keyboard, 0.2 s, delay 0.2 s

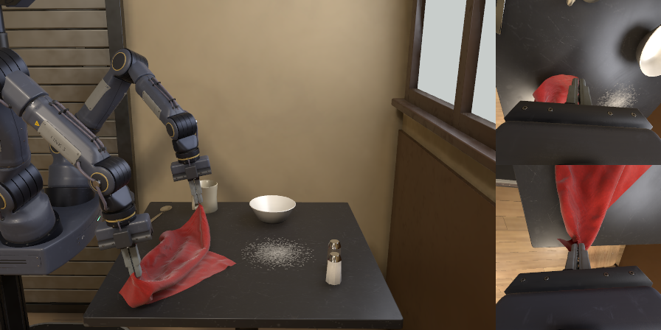R -251 533 961, 17 99 0, 98 -16 12, 2. L -151 514 1359, 18 98 0, 98 -17 12, 2. Camera 1365, 0 29 96, 100 1 0

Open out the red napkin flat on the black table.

R> a3 f15 w3 j1 x1 L> a4 f18 s3 x2
